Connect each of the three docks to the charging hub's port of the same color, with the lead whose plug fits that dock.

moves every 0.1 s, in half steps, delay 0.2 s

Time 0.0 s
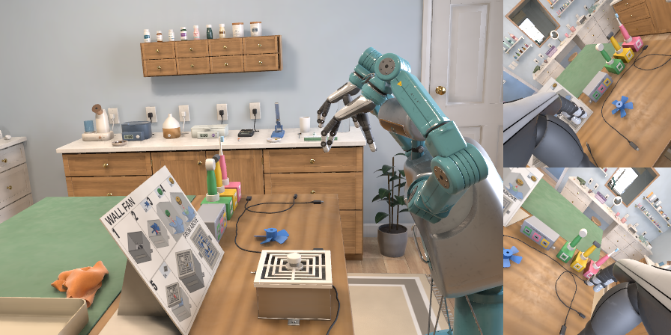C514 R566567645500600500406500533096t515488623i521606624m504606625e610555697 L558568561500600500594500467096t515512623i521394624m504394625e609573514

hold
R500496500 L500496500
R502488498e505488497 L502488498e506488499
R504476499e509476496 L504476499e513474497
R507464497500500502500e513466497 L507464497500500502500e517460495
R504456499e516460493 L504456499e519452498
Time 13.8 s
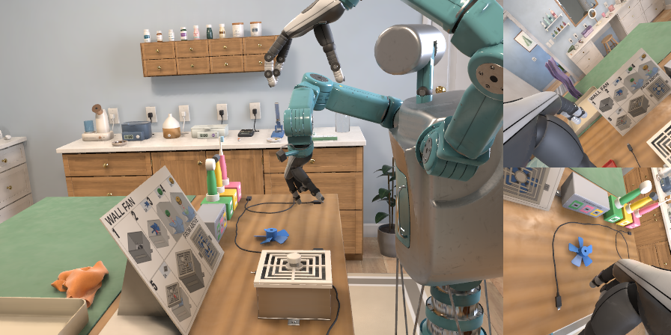C514 R531603561540590484468530590072t515488623i515605624m506543575e542538613 L521516473500600500599500486096t515512623i521394624m504394625e594512439

R513504521522534499500e497512492
R511504519520530500500e498508494
R512502516518526501500e498510497
R508500514516522501500e499506498
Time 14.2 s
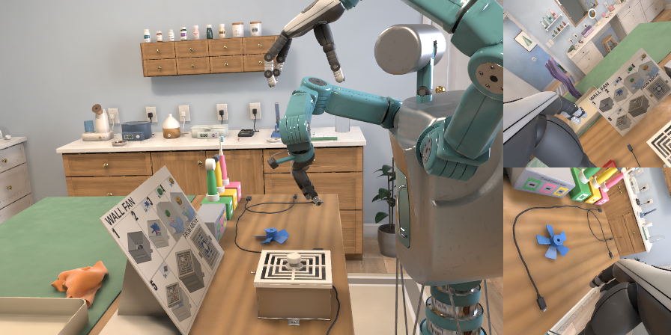C514 R534604566536592488495515599072t515488623i515605624m506543575e541540612 L521516473500600500599500486096t515512623i521394624m504394625e594512439

R505500511513516501500e498510497
R507500510512512499500
R505500506510510500500
R504500505
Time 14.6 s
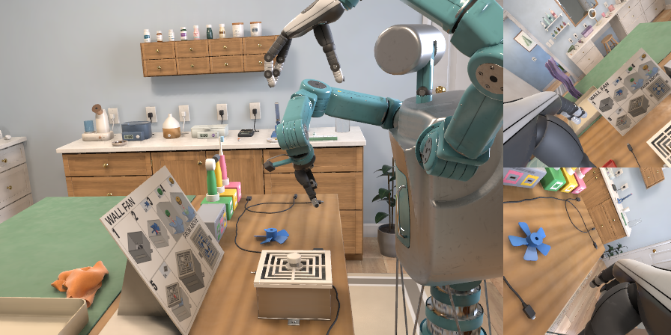C514 R536604569534594493509504600072t515488623i515605624m506543575e541542611 L521516473500600500599500486096t515512623i521394624m504394625e594511439

R501500502503502500500
hold
hold
hold
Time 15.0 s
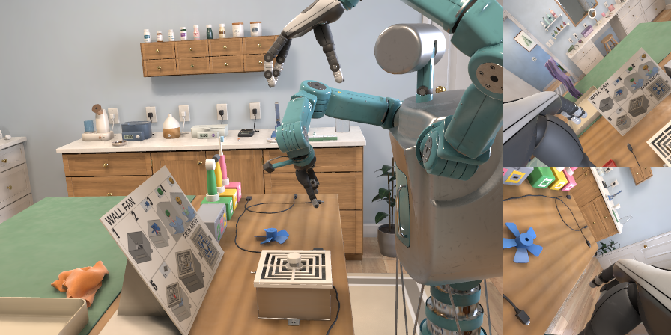C514 R536604570534594496513500599072t515488623i515605624m506543575e541542611 L521516473500600500599500486096t515512623i521394624m504394625e594511439

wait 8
R500526500t500501501i500494502e494524502
R503556500t500507502i500487502e489550505
R504580502t500512501i500484498e488566504
R506590501t500513501i500488496e492566499
